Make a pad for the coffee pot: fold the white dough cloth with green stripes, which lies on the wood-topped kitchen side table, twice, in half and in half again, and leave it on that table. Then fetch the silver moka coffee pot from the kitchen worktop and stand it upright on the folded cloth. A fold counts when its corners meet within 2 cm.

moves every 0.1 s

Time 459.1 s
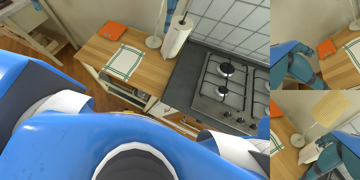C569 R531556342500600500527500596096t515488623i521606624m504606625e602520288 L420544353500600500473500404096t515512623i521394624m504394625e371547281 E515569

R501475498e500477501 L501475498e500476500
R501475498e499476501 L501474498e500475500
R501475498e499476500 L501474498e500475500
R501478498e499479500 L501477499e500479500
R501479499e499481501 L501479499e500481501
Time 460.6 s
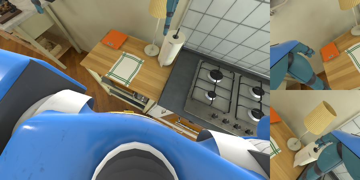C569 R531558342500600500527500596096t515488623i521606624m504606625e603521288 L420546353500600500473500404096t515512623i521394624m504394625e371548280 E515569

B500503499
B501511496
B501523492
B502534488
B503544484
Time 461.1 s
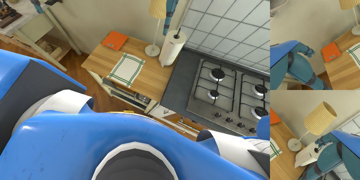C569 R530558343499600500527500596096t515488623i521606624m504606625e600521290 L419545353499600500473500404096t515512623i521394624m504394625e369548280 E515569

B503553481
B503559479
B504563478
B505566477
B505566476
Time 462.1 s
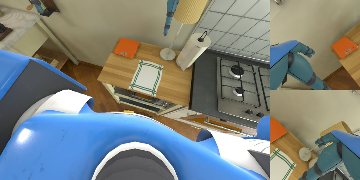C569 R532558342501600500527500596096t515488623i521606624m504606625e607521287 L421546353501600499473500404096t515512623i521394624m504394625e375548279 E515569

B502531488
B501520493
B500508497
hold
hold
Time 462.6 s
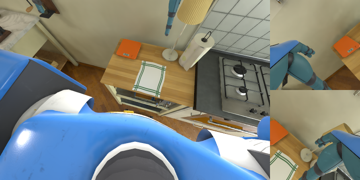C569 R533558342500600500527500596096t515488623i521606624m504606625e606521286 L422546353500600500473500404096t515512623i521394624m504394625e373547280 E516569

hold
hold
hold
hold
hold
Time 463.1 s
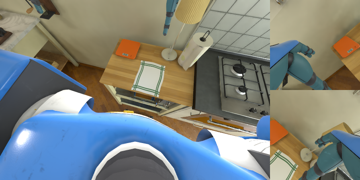C569 R531558342500600500527500596096t515488623i521606624m504606625e603521288 L420546353500600500473500404096t515512623i521394624m504394625e371548280 E515569

hold
hold
hold
hold
R501500498500500501500
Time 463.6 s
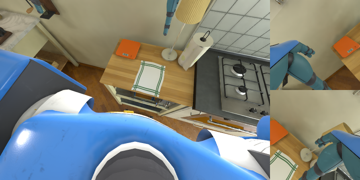C569 R531558342500600500527500596096t515488623i521606624m504606625e603521288 L420546353500600500473500404096t515512623i521394624m504394625e371548281 E515569

R497504497498501504500 L500499499
R493509494496502508500 L499499499
R490515491493503513500e505512499
R487520487491504517500e507516498
R484523482488507522500e511522496
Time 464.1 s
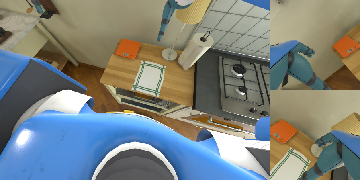C569 R526565338480597490530516594096t515488623i521606624m504606625e605526288 L420546353500600500473500404096t515512623i521394624m504394625e371548280 E515569

R481524478484509527500e511527495
R478523475481512531500e512532493
R475520473477515534500e514534490
R473515470473519537500e514536487
R474509470468522538500e514540484
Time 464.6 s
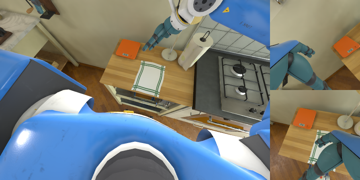C569 R511575325427562471528566570096t515488623i521606624m504606625e611542283 L420546353500600500473500404096t515512623i521394624m504394625e371549280 E515569

R477502472463526539500e514544480
R480495476458529541500e515545475
R487488483453531541500e514542471
R495484491448532541500e514543466
R505484499444533541500e511543462
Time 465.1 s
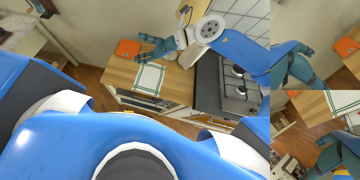C569 R502567318401483503483598493096t515488623i521606624m504606625e619562270 L420546353500600500473500404096t515512623i521394624m504394625e371548280 E515569

R515487507439533541500
R525494513436532540500
R534503518434531541500
R542514519433530541500
R548526518432529542500
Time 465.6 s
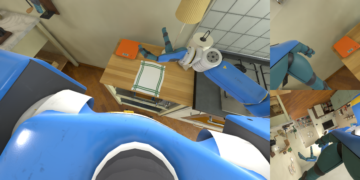C569 R519568330446477581416516449096t515488623i521606624m504606625e623579247 L420546353500600500473500404096t515512623i521394624m504394625e371548281 E515569

R551538512434527542500
R551548505436527543500
R550556497438527543500
R546560487441527541500
R542563478445527539500e494505451
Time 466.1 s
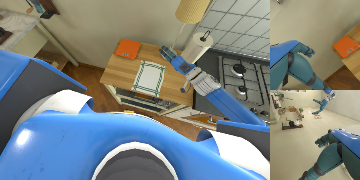C569 R545598330479551583431432525096t515488623i521606624m504606625e622587221 L420546353500600500473500404096t515512623i521394624m504394625e371548281 E515569

R536562470449527536500e494501455
R531560464453527534500e494498458
R525555459457526531500e494496462
R519548457461524527500e494494466
R515542457465522524500e494493471
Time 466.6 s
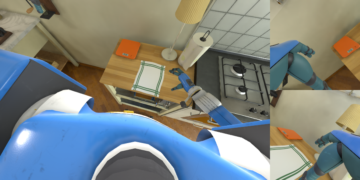C569 R557627309467586539492457590096t515488623i521606624m504606625e619586200 L420546354500600500473500404096t515512623i521394624m504394625e371548281 E515569

R511535459469520520500e495493475
R508529462474518516500e496493480
R505521468479515512500e497494484
R503515475484511509500e497495488
R502510482489507506500e498496492
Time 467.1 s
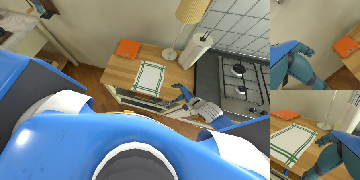C569 R560640293453587515524496597096t515488623i521606624m504606625e617583190 L420546354500600500473500404096t515512623i521394624m504394625e371548281 E515569

R501505489494504504500
R501501495497502502500
R500499498
hold
hold
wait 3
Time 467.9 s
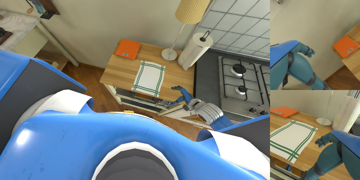C569 R560641291451586513526500596096t515488623i521606624m504606625e617582189 L420546354500600500473500404096t515512623i521394624m504394625e371548281 E515569

R500498498
hold
hold
Rt500501500i500499500m500499500 L501500498t500499500i500501500m500501500
Rt500503501i500498501 L504510496500500498500
Rt500509503i500495502m500496501 L508523494499500497500
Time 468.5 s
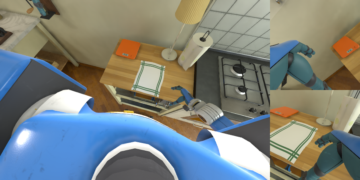C569 R560641290451586513526500596096t515490624i521604625m504606625e617582189 L421549353502600499473500404096t515511623i521396624m504394625e371550281 E515569

Rt500502501i500498501m500497500 L512537491499500496500t500499500i500501500m500502500
Rt500501501i500498501m500496500 L515546489498500495500t500498501i500502501m500503500
Rt500503501i500498501m500501500 L517552488498500493500i500502501m500503500
Rt500501500i500499500m500497500 L517553488498500493500t500496501i500504501m500504500
Rt500505501i500499500m500498500 L518554487499500493500t500493501i500505501m500501500
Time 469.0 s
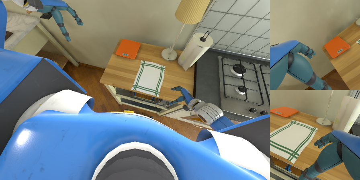C569 R560641290452587513526500596091t515494625i521598626m504602626e617582189 L429573348512599496473500404094t515508624i521399626m504399625e372568274 E515569

Rt500512502i500495501m500495500 L518554487499500494500t500496500i500503500m500503500
Rt500501500i500502499 L518555487498500493500t500493501i500504501m500503500
Rt500499499i500504498m500497500 L518554488498500493500t500499500i500502500m500504500
L518554488498500493500t500494501i500503500m500502500
Rt500498499m500497500 L518554488499500494500t500500499m500503500
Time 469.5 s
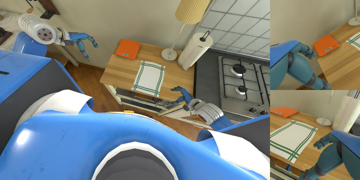C569 R560641290452587513526500596084t515497625i521595627m504597626e617582189 L438601343523597493474500404082t515500625i521404626m504402625e377586261 E515569

Rt500501499 L518553487499500494500t500497500
Rt500502500i500503499m500500499 L520553485498500493500t500489501i500506501m500506500
Rt500510501i500501500m500497500 L523550483498500493500t500497500i500501500m500502500
R500498499501500499500t500503500i500505498m500496500 L528547480498500493500t500490500i500506500m500504500
Ri500498498 L532540475499500493500t500504499i500500499
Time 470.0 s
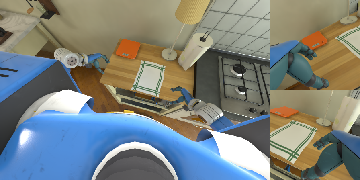C569 R560641291452587514526500596076t515503625i521596627m504593625e617582189 L450627335534594490473500404069t516492625i521409626m504407625e386598247 E515569

Rt500500499m500497500 L536535471498500492500t500502499i500501499m500504500
Rm500498500 L539528468498500492500t500503499i500498499m500501500
Rt500505500i500504500m500497500 L541521467498500493500t500494500i500502500m500502500
Rt501518499i500495501m500492499 L539515468499500494500t500497500i500503500m500502500
Rt500502500i500497500m500497500 L534510471499500495500t500491500i500508500m500505500
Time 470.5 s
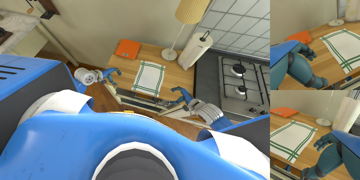C569 R560641291452587514526499596062t516512624i521591627m504587625e617583189 L470639320545589488473500404066t516492625i521411625m504411625e397606233 E515569

R500499499t500499500 L528507476499500496500t500499500i500501500m500501500
Rt499493500i501498499 L521505481499500496500t499503500i500501500m500501500
L512502489i500498500
hold
Rt500499500
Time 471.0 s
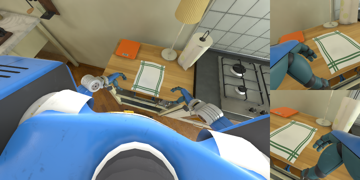C569 R560641291452587514526499596066t515507624i521588626m504587625e616582189 L478640313548587487474501404066t515493625i521413625m504412625e402608227 E515569

hold
hold
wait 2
R499499500 L498499499
hold
hold
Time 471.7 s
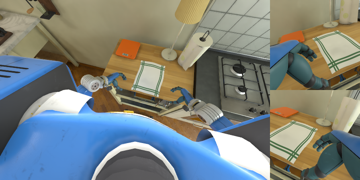C569 R560641291452587514526499596066t515506624i521587626m504587625e616583189 L477641313548587487473500404066t515494625i521413625m504412625e402608227 E515569

hold
R496502501503500500500 L503501499503500499500
R493505502508500499500 L506505499507500497500
R488509503512499498500 L509509498511500495500
R486510503515499497500 L510511497514501495500
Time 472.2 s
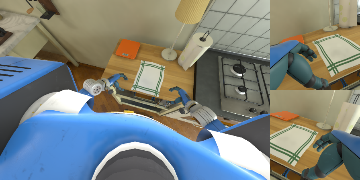C569 R557643292454585523525488596066t515506624i521587626m504587625e611588185 L480643313552585496474512404066t515494625i521413625m504412625e403607223 E515569

R484512504517499497500 L512512497516501494500
R483513505518500497500 L513513498517501493500
R483514506518499497500 L514514499517500493500
R483514506518499497500 L514514499517500493500
R483514506518499497500 L514514498517501493500
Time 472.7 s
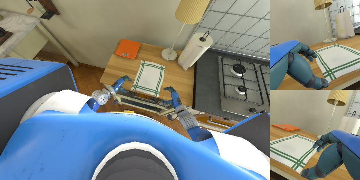C569 R549650296457577548523458588066t515506624i521588626m504587625e590601177 L488650314561577519475542412066t515494625i521413625m504412625e403606219 E515569

R484514506518500497500 L513514499518501493500
R484514506518499497500 L513515499518501493500
R484516506518499498500 L513516499517500493500
R486519505516499498500 L511519499515500494500
R489524504514500498500 L509524499513501495500
